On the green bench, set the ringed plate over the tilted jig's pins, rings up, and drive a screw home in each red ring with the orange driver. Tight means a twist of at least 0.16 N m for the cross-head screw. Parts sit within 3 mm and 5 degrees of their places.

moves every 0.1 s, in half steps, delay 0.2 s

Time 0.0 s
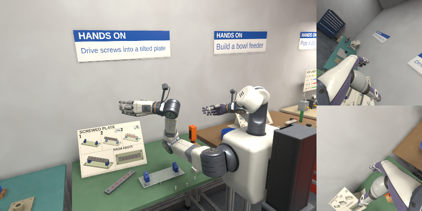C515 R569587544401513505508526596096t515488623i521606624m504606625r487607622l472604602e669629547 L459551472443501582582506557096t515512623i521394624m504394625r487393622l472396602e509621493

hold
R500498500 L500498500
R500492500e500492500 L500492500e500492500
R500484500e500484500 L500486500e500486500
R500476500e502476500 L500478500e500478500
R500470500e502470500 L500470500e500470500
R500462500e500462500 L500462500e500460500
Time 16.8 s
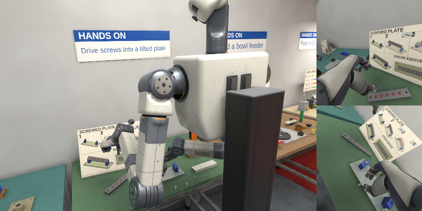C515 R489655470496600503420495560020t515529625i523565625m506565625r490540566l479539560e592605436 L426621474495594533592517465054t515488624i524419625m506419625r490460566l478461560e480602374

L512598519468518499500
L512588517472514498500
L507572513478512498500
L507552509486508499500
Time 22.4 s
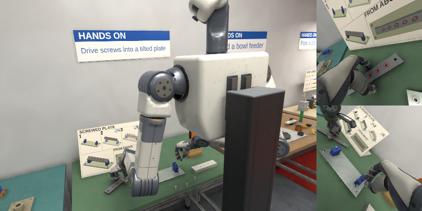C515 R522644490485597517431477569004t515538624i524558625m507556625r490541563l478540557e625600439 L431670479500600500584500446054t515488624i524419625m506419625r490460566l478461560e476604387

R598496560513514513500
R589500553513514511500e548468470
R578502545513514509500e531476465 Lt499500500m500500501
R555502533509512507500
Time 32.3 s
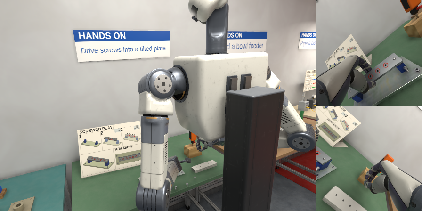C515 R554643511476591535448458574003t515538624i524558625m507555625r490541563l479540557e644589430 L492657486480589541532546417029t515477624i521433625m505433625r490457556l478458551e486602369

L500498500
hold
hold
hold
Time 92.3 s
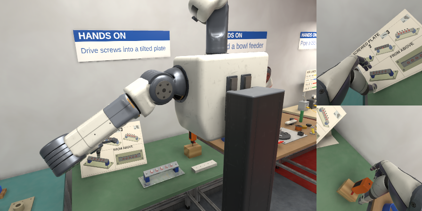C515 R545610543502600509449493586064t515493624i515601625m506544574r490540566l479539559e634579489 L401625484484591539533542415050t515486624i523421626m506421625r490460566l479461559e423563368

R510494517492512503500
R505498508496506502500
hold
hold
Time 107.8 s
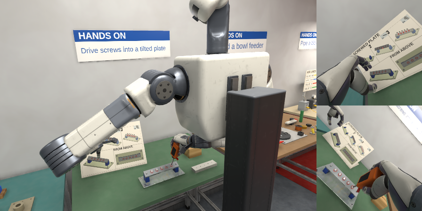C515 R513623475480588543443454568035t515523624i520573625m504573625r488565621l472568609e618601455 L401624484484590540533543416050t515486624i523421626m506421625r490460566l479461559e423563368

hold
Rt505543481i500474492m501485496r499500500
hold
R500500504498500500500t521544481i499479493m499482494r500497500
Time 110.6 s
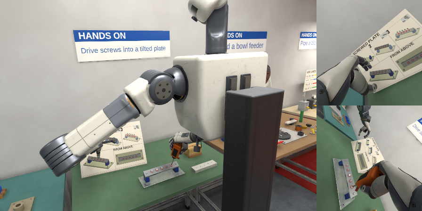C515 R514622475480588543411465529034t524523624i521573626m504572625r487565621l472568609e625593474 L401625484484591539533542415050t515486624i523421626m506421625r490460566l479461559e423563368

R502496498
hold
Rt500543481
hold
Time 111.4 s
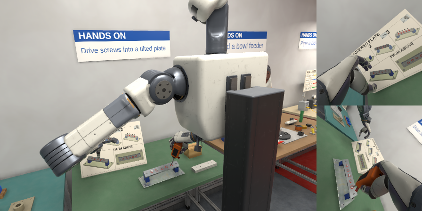C515 R514622475479588543410466527035t522523624i521573626m504572625r487565621l472568609e625593474 L401625484484591539533542415050t515486624i523421626m506421625r490460566l479461559e423563368

R500498500502490496500
R502496498502492496500t498543481
R502494498
R502496498502498498500
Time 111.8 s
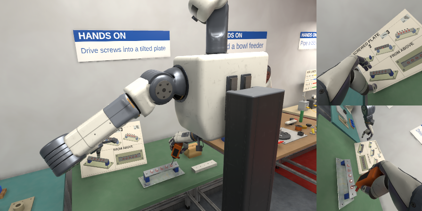C515 R514622475479588543408468521035t520523624i521573626m504572626r487565621l472568609e626591477 L401625484484591539533542415050t515486624i523421626m506421625r490460566l479461559e423563368

R500496498
hold
Rt500542481
hold
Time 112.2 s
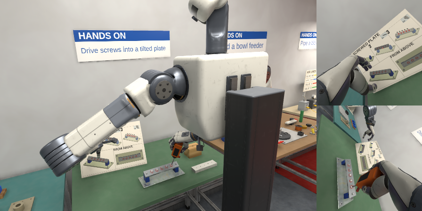C515 R515622475480588543407469520035t518523624i521573626m504573626r487566622l472568609e626591478 L401625484484591539533542415050t515486624i523421626m506421625r490460566l479461559e423563368

R498496498498506502500
R496496496497512506500
R493494493495520510500
R491494491495528512500t503542482m501483494e482526459
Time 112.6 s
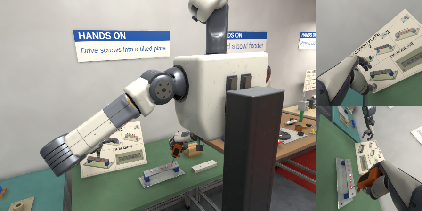C515 R514621475480588543408468522035t515523624i522573626m504574626r487566622l472568609e625591477 L401625484484591539533542415050t515486624i523421626m506421625r490460566l479461559e423563368

R485494487493532515500
R481494488493532515500
R479494486493532515500
R479496488495532514500
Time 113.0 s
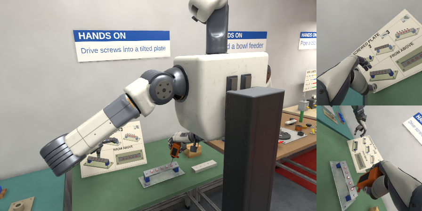C515 R512621473480588543417462540035t514523624i522573626m505574626r487566622l472568609e622596470 L401625484484591539533542415050t515486624i523421626m506421625r490460566l479461559e423563368

R481498488495532514500
R485498491495530512500
R489498493495524510500
R494498497497518508500
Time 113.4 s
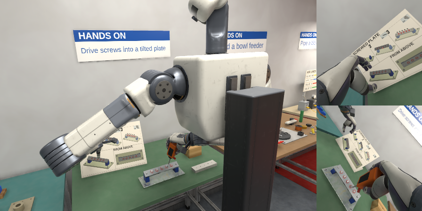C515 R508620471481588543431456558035t513523624i522573626m505574626r487566622l472568609e615601458 L401625484484591539533542415050t515486624i523421626m506421625r490460566l479461559e423563368

R498498498498510504500e489504491
R500498500498504502500t506543481i498473491
R500498500
hold
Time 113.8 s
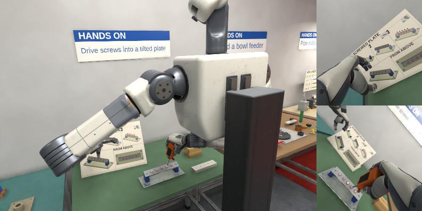C515 R507620470481588543440455566035t513523624i522573626m505574626r487566622l472568609e611603452 L401625484484591539533542415050t515486624i523421626m506421625r490460566l479461559e423563368

hold
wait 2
R502498498502500502500
R504498498502500504500
R504502500
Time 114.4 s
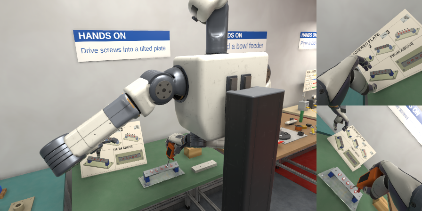C515 R507620470481588543441455567035t514523624i520573626m504574626r487566622l472568609e611603452 L401625484484591539533542415050t515486624i523421626m506421625r490460566l479461559e423563368

R500504502500500502500
R498506504
R498504504
R500502502
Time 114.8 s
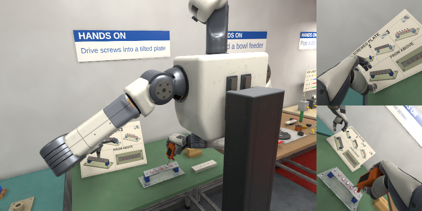C515 R507621470480588544441453566035t514523624i520573626m504574626r487566622l472568609e612603452 L401625484484591539533542415050t515486624i523421626m506421625r490460566l479461559e423563368

R500500500
hold
hold
hold
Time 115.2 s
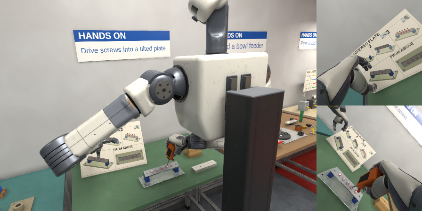C515 R507622471479587544441453566035t514523624i520573626m504574626r487566622l472568609e612603453 L401625484484591539533542415050t515486624i523421626m506421625r490460566l479461559e423563368

R498500500
R498506502
R498510504
R499514506
R499514508
R497514510500502500500
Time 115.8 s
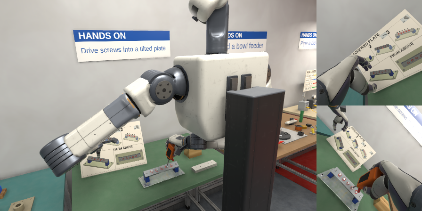C515 R507622471479587544442453566035t514523624i520573626m504574626r487566621l472568609e612603453 L401624484484591539533542416050t515486624i523421626m506421625r490460566l479461559e423563368

R497516512
hold
hold
R499516510
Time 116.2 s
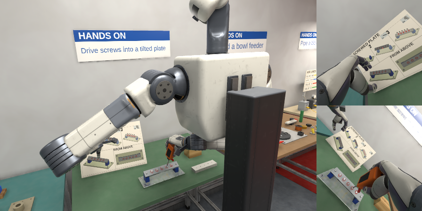C515 R506622471479587544442452566035t514523624i520573626m504574626r487566621l472568609e612603453 L401624484484591539533543416050t515486624i523421626m506421625r490460566l479461559e423563368

hold
R499518512
Rt506542482
hold
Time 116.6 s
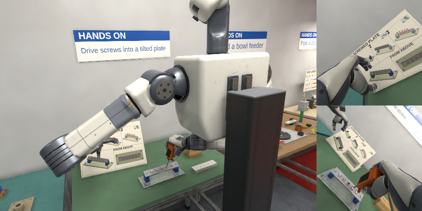C515 R506622471479587544442452566035t514523624i520573626m504574626r487566621l472568609e612603453 L402624484484590540533543416050t515486624i523421626m506421625r490460566l479461559e423563368

R499516512500502498500t506543481i500473491m500484495
hold
R497518512
hold
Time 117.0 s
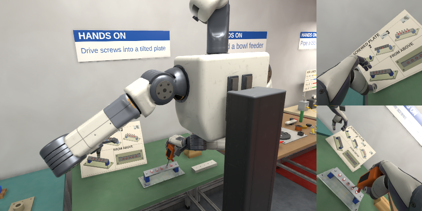C515 R506623471479587544443452567035t514523624i521573626m504574625r487566621l472568609e612603452 L402624484484590540533543416050t515486624i523421626m506421625r490460566l479461559e423563368

hold
hold
R499516512500502500500
hold
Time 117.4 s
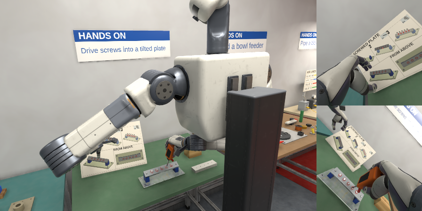C515 R506623471479587544443452567035t514523624i522573626m504574625r487566621l472568609e611603452 L402624484484590540533543416050t515486624i523421626m506421625r490460566l479461559e423563368

R499518512
hold
R499516512
hold
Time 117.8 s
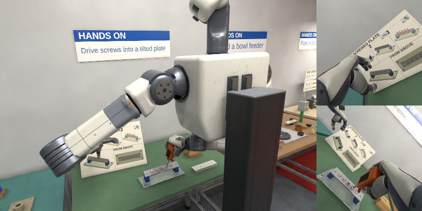C515 R506623471479587544443452567035t514523624i522573626m504574625r487566621l472568609e611603452 L401624484484590540533543416050t515486624i523421626m506421625r490460566l479461559e423563368

R499516512
R499516512
R499518512
hold
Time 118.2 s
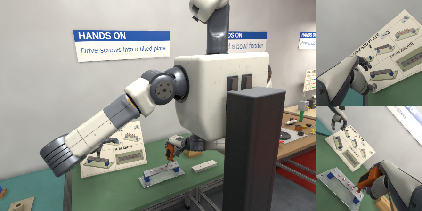C515 R506623471479587544443452567035t514523624i522573626m504574625r487566621l472568609e611603452 L401624484484590540533543416050t515486624i523421626m506421625r490460566l479461559e423563368

R499516512498502498500
hold
R499516514t514542481i498475492m499481494
R498500504500500500500
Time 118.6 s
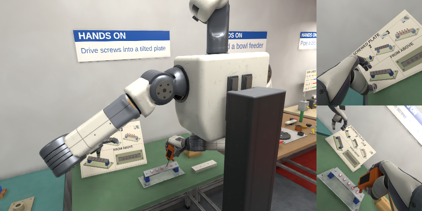C515 R506624471479587544443452567035t507524623i523571625m505576626r487566622l472568609e611603452 L401624484484590540533543416050t515486624i523421626m506421625r490460566l479461559e423563368

Rt522543482i497478493m498480494
Rt525543481i497480493m498479494r500498499
hold
Rt527544480
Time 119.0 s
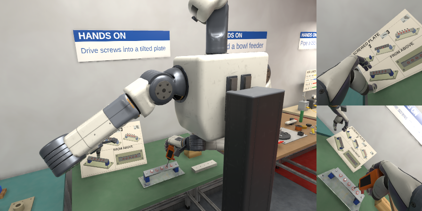C515 R505623471478587544442452566034t501524622i523569625m506576626r487567622l472568609e612603452 L401625484484591539533542415050t515486624i523421626m506421625r490460566l479461559e423563368

hold
R504500504502494496500
R504500504503480490500
R506500503505470486500
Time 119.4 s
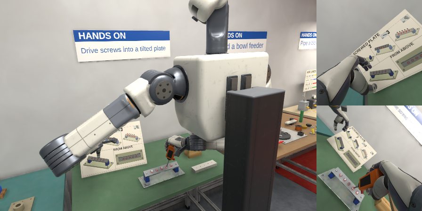C515 R505623471478587544441452565034t502523622i523569625m507577626r487566621l472568609e612603453 L401624484484591539533542416050t515486624i523421626m506421625r490460566l479461559e423563368

R506500503507468483500t525545479i497478493m497480494r500500501
R506498503509466483500e517482555
R504498502507468485500t520544479i497475492m498481494
R504498502503478490500
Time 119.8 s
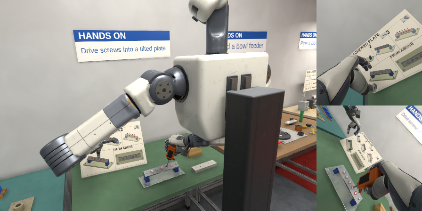C515 R507623471478588543423458548036t512523624i522572625m505575626r487565622l472568609e616601460 L401625484484591539533542415050t515486624i523421626m506421625r490460566l479461559e423563368

Rm500484495
hold
R502498498500504502500t512544479
hold
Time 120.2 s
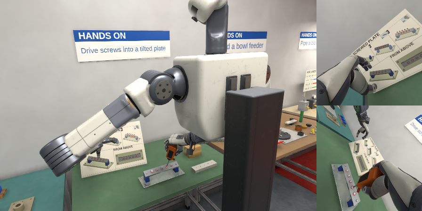C515 R507623472478588542414462535036t518522624i520573626m503574626r487565622l472568609e618598469 L401625484484591539533542415050t515486624i523421626m506421625r490460566l479461559e423563368

hold
R500498500500496498500t511544480
R502498502503486494500
R502498502503482492500
